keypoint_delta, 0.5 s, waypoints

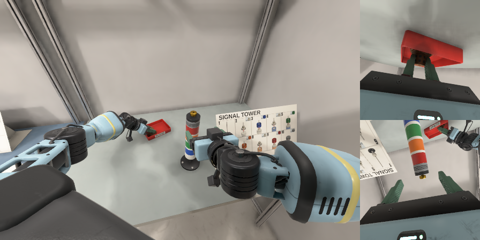R 75 319 351, -19 34 92, -98 1 -20, 90. L -175 586 670, 54 69 48, -67 0 75, 24. Base. Head 25 37. Camera 622, 0 61 80, 100 0 0

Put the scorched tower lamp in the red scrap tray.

R500501500500500501500500500 L500505500479500525523499476 B500500500 E499500
